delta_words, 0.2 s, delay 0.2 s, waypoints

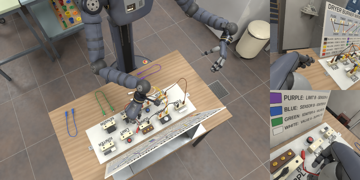R -36 1086 377, 9 99 -8, -66 0 -75, 7, tips 15 31 124, 15 62 125, 6 44 74, -10 40 66, -21 39 60. L 380 991 690, -76 59 -27, -27 9 96, 96, tips 15 12 123, 21 -106 124, 4 -106 125, -13 -107 122, -28 -104 102. Camera 1131, -4 89 46, 100 4 0

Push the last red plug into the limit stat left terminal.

R left 2 down 8 close 1t500500500i500501501m500500500r500500500l500500500 L right 0
